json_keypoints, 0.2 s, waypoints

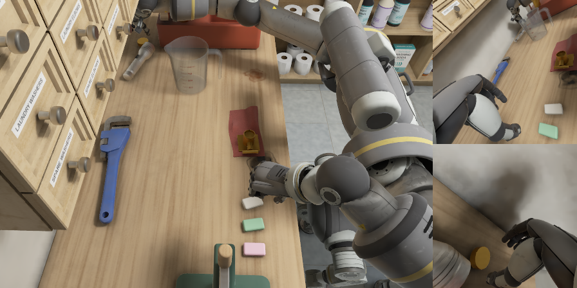R 906 -434 64, -16 -36 -92, 91 -42 0, 53, tips 13 6 105, 17 72 106, 3 72 106, -10 73 102, -23 75 92. L 520 270 185, 8 -6 -99, -81 57 -10, 25, tips 13 -13 104, 13 -66 105, 5 -36 62, -8 -34 55, -18 -33 50. Camera 606 612 773, 2 -61 -79, -100 -3 0
{"right": {"points": [925.6, -391.8, 174.3, 873.0, -419.0, 63.7, 939.4, -449.8, 63.9], "thumb": [12.7, 6.5, 104.5], "index": [17.5, 72.2, 105.7], "middle": [3.0, 72.3, 105.6], "ring": [-10.4, 72.8, 102.4], "little": [-22.8, 74.6, 91.8]}, "left": {"points": [510.2, 278.0, 304.5, 501.5, 283.3, 182.8, 538.4, 257.5, 187.5], "thumb": [12.6, -13.2, 104.2], "index": [12.6, -66.0, 105.1], "middle": [5.0, -36.4, 62.4], "ring": [-8.4, -33.8, 55.2], "little": [-18.1, -32.8, 50.1]}}

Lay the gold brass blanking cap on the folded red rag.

{"right": {"points": [924.9, -395.9, 161.2, 872.2, -422.9, 50.5, 939.2, -453.4, 50.5], "thumb": [12.8, 6.0, 104.9], "index": [17.4, 71.3, 105.7], "middle": [3.0, 72.5, 105.6], "ring": [-10.4, 73.0, 102.4], "little": [-22.9, 74.2, 92.0]}, "left": {"points": [509.7, 278.3, 304.3, 501.5, 283.4, 182.6, 538.3, 257.7, 187.4], "thumb": [12.5, -12.8, 104.2], "index": [12.6, -65.8, 105.1], "middle": [5.0, -36.4, 62.5], "ring": [-8.5, -33.7, 55.0], "little": [-17.6, -32.8, 49.6]}}
